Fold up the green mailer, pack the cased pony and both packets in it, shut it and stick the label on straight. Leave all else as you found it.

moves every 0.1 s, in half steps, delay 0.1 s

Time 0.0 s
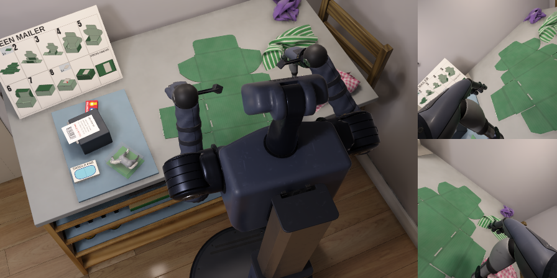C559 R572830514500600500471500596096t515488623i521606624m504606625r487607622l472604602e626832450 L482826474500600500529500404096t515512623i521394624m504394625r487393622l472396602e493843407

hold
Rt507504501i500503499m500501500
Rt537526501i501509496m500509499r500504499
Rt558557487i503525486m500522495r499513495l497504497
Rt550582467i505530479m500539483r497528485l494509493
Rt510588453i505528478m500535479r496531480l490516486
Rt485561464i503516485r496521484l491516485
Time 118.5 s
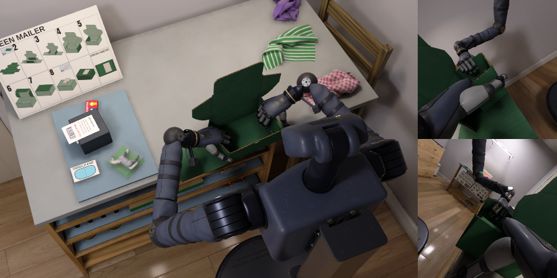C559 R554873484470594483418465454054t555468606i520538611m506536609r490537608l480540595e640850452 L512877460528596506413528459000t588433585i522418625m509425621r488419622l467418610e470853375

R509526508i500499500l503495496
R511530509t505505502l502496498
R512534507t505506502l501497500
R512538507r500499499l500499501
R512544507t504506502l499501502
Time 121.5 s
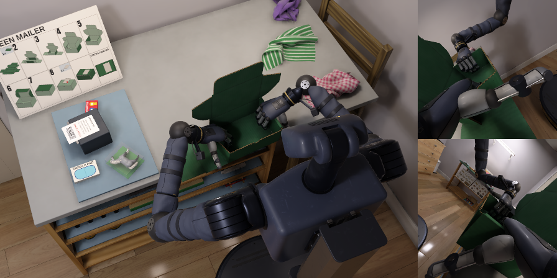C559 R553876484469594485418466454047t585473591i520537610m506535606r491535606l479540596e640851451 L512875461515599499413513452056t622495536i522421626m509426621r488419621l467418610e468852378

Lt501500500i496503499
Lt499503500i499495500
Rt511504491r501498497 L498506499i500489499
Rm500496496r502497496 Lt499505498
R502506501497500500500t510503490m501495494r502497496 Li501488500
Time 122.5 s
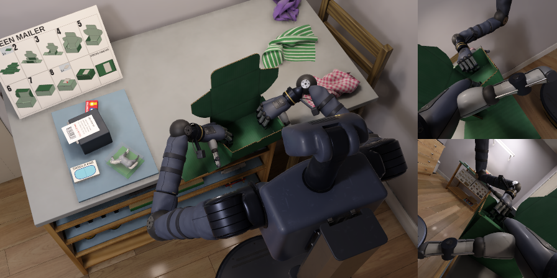C559 R554875485469594485418465454035t607483569i520537610m506531603r493532602l479540595e640851451 L512874462517599500413515453062t622499533i522417625m509426621r488419621l467418610e468851379

Rt506505488l499499500 L500504500
Rt507506487
R501508498497502500500t506505488 L502492501497498503500
R505522494494504501500t504505490 L502452510493494512500
R508532491493504499500t504505486 L504416514492492519500
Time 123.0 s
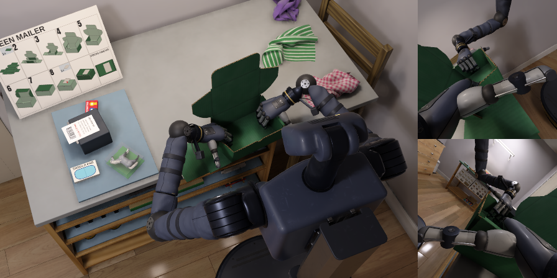C559 R553875485468594485418465454026t616492553i520537610m507528599r493530601l477539596e640851451 L512874462517599500413515453060t622498533i522419625m509427621r488419621l467418610e468851378

R508534491t504505486 L507408511493496515500
Rt503504490 L505418507496498507500
Rt502504490 L496424505497500503500
L478434498499502502500
Rl501500500 L444462483504502501500e474484481
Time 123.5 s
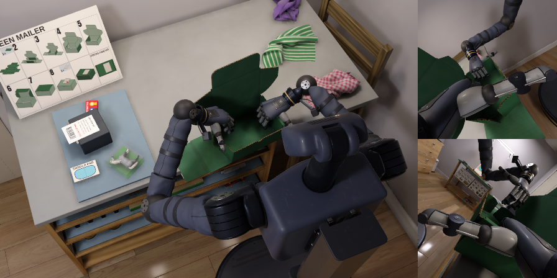C559 R553876485469594486418466455017t622501535i520537610m507528599r493530601l476539596e640851451 L512851463507600497414505450060t622498533i522419625m509427621r488419621l467418610e464843390

Rl502500500 L419490470507502501500e468492448
Rl504501500 L414506466506504499500
Rl504500499 L423508473504504501500
R506532492l504499499 L443506481503502500500
Rl504499499 L463504488503502500500
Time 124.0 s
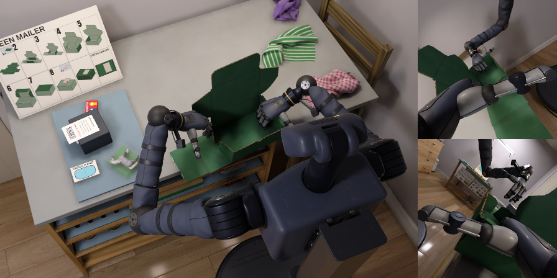C559 R553876485469594486417466455017t622501532i520537610m507528599r493531601l473540596e641851451 L492849456507600502412507453060t622498533i522419625m509427621r488419621l467418610e456840379

Rl504499499 L483504496
Rl504499499
Rl504499499
Rl504499499 L500500503
Rl504499499 L502506504
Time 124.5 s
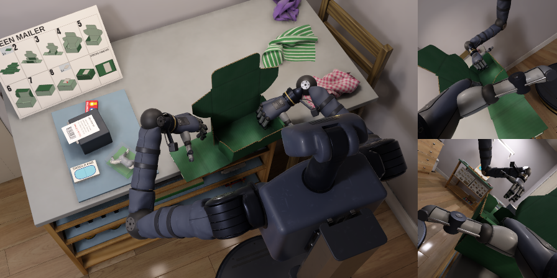C559 R554876485469594486417466455017t622501532i520537610m507528599r493531601l473540596e641851451 L489849454507600503412508453060t622498533i522419625m509427621r488419621l467418610e454839376

Rl504499499 L508526506500498500500
Rl504499499 L516552508500496500500
Rl504499499 L528572510499496502500
Rl504499499 L539576516499496502500
Rl504499499 L551556526
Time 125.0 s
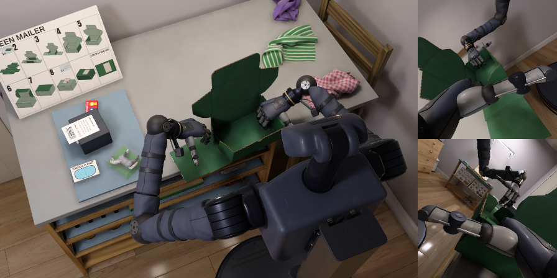C559 R553876485469594486417466455017t622501532i520537610m507528599r493531601l473540596e641851451 L492859455506600503413507451060t622498533i522419625m509427621r488419621l467418610e457842374

Rl504499499 L559532535
Rl504499499 L562516541
Rl504499499 L561508539
Rl504499499 L556502536
Rl504499499 L549500532
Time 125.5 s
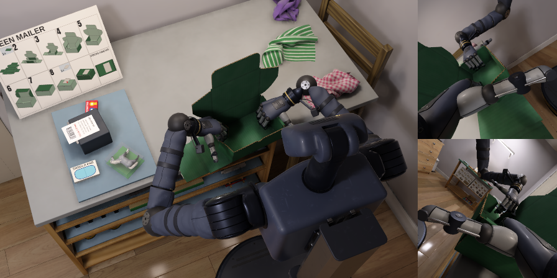C559 R554876485469594486417466455017t622501532i520537610m507528599r493531601l473540596e641851451 L508867464506600503413507450060t622498533i522419625m509427621r488419621l467419610e465848381

Rl504499499 L536500532l499499499
Rl504499499 L522492526l497497498
Rl504499499 L512474507l497495498e509500515
Rl504499499 L505454491l497496498
Rl504499499 L497434482l499499500
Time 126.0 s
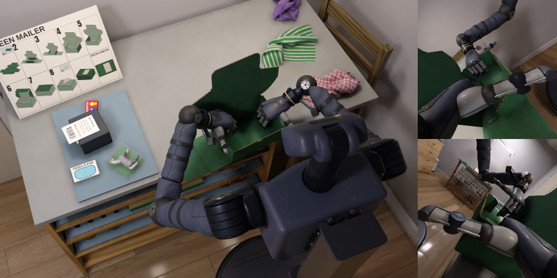C559 R554876485469594486417466455017t622501532i520537610m507528599r493531601l473540596e641851450 L515863468506600503413507450060t622498533i522419625m509427621r488419621l465416608e469849389

Rl504499499 L486428473l501502501
Rl504499499 L470444452l502504502
Rl504499499 L455470432498500499500l502503501
Rl504499499 L445496422
Rl504499499 L449524430
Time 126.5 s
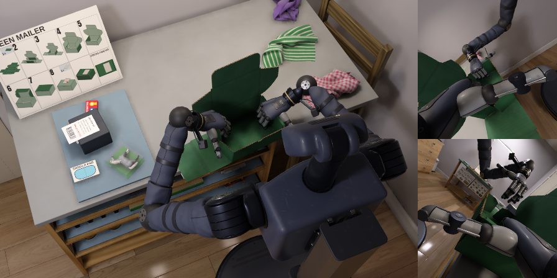C559 R554876485469594486417466455017t622501532i520537610m507528599r493531601l473540596e641851450 L508849456506600504414508450060t622498533i522419625m509427621r488419621l467418609e462845384

Rl504499499 L470562457
Rl504499499 L495584488
Rl504499499 L523574513e529528487
Rl504499499 L545548527e536530516
Rl504499499 L559524533
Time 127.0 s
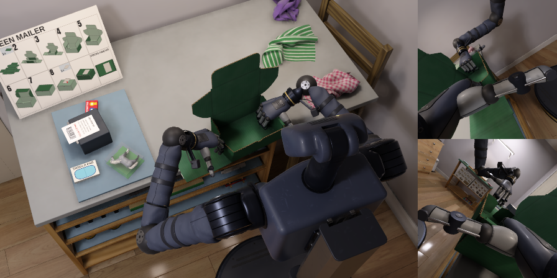C559 R554876484469594486417466455017t622501532i520537610m507528599r493531601l473540596e641851450 L505865449507600503414508450060t622498533i522419625m509427621r488419621l467419609e461848368

Rl504499499 L563510534
Rl504499499 L561502530
Rl504499499 L555502522
Rl504499499 L547502512i498501500
Rl504499499 L533496507
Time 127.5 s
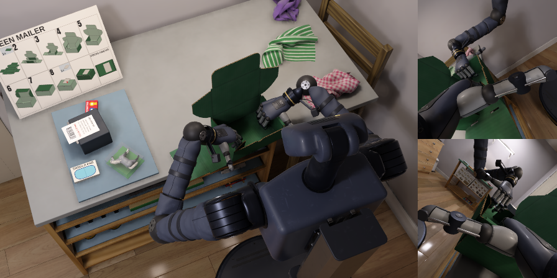C559 R554876485469594486417466455017t622501532i520537610m507528599r493531601l473540596e641851450 L520867455507600503414507450060t622498533i522419625m509427621r488419621l467419609e469853377

Rl504499499 L509474508
Rl504499499 L488450508i499500500
Rl504499499 L479428506i500500501
Rl504499499 L471422494500498500500i500500501e480478525
Rl504499499 L453436472499496502500i500501500
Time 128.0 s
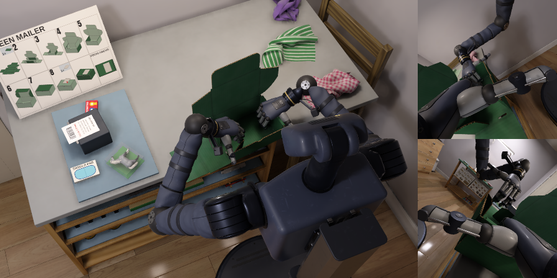C559 R554876485469594486417466455017t622501532i520537610m507528599r493531601l473540596e641851450 L520855456507600503414507450060t622498533i521419626m509427621r488419621l467419609e469850383

Rl504499499 L433460453497492500500i499501499
Rl504499499 L419480441497490500500
Rl504499499 L414494437499490502500
Rl504499499 L413500436497490503500e468476401
Rl504499499 L414502437496488502500e476476400
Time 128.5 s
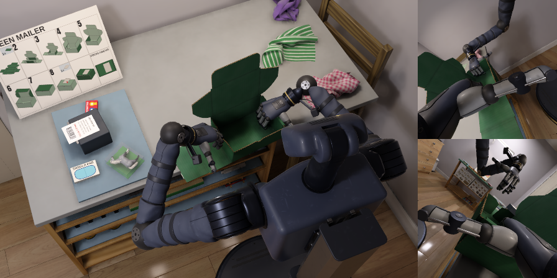C559 R554876484469594486417466455017t622501532i520537610m507528599r493531601l473540596e641851450 L500847442505600504418507443059t622498533i522420625m509427621r488419621l467419609e458844370

Rl504499499 L419502441496488502500e482474408
Rl504499499 L429500447497490503500e489476419
Rl504499499 L445500460497494503500
Rl504499499 L462500474499496502500
Rl504499499 L480502489
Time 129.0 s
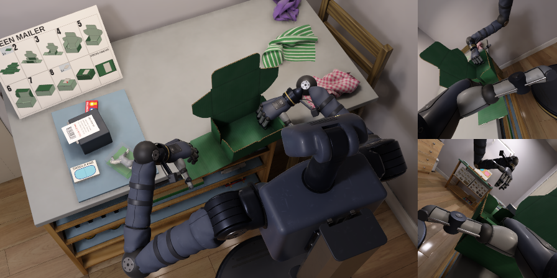C559 R554876484469594486417466455017t622501532i520537610m507528599r493531601l473540596e641851450 L482847427504600503423505436060t622498533i522420625m509427621r488419621l467419609e454838347

Rl504499499
Rl504499499
Rl504499499
Rl504499499
Rl504499499
Rl504499499 L501502506
Rl504499499 L499502507
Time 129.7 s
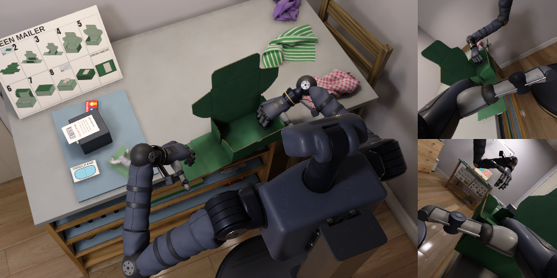C559 R554876484469594486417466455017t622501532i520537610m507528599r493531601l473540596e641851450 L480847426503600503423504436060t622498533i522420625m509427621r488419621l467419609e454838344

Rl504499499
Rl504499499
Rl504499499
Rl504499499 Lt501494503i500491500m501490503r499488501l499493499
Rl504499499 Lt496459520i504449483m498436495r495441481l494462480
Rl504499499 Lt475428533i504444477m500425484r496445482l494462478
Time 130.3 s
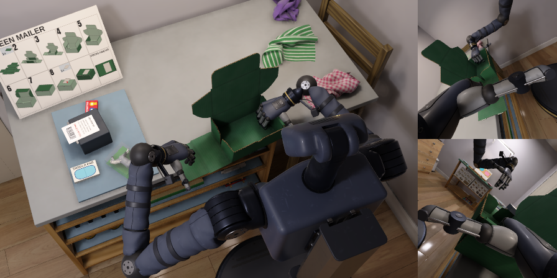C559 R554876484469594486417466455017t622501532i520537610m507528599r493531601l473540596e641851450 L480847427503600503423504436062t623494535i522414625m509420623r487411622l466414609e454838345

Rl504499499 Lt443414536m497446482
Rl504499499 Lt439436523m495478483r499490492l498491491
Rl504499499 Li501491491m496492491r499492492l499496496
Rl504499499
Rl504499499 Lt490496501
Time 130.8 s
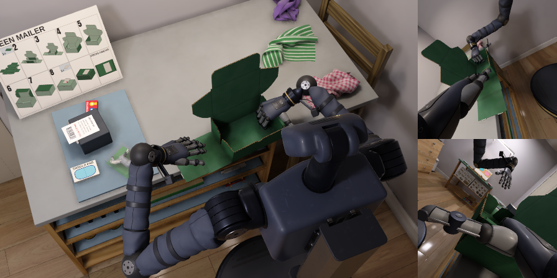C559 R554876484469594486417466455017t622501532i520537610m507528599r493531601l473540596e641851450 L480847427503600503423504436030t565400574i526361601m505349604r483359602l460378586e454838345

Rl504499499
Rl504499499 Ll500500499
Rl504499499 L498514490500496500500
Rl504499499 L493532474504490501500l500500499
Rl504499499 L489554457507486501500l500500501
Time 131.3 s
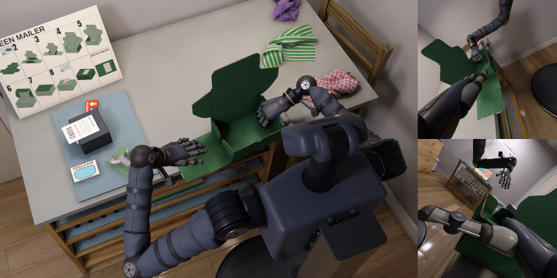C559 R554876485469594486417466455017t622501532i520537610m507528599r493531601l473540596e641851450 L480849425503600503425505434029t555396575i526356597m505347602r482355597l460377585e455838343

Rl504499499 L482570444510482500500l500500501
Rl504499499 L478580435512478502500e615536398
Rl504499499 L476582431513476503500l500500499
Rl504499499 L478580433512478502500l500499498
Rl504499499 L480576437512480502500
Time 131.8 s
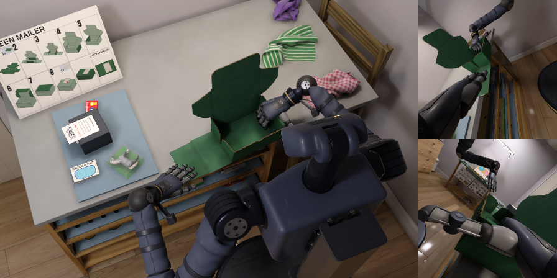C559 R554876484469594486417466455017t622501532i520537610m507528599r493531601l473540596e641851450 L474868409501599515438513422029t555396575i526356597m505347602r482355597l460377586e480846318

Rl504499499 L482562449509482502500l500499498
Rl504499499 L488546461506486502500
Rl504499499 L495526478
Rl504499499 L498510493
Rl504499499
